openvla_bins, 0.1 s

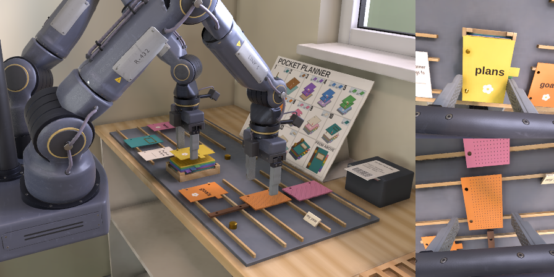R 129 104 1107, -1 94 35, 49 31 -82, 83. L -56 31 1269, -1 94 35, 49 31 -82, 69. Base. Camera 552, 1 -94 -35

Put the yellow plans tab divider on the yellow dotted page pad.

128 128 128 128 128 128 193 128 130 129 128 128 128 137 128 128 128
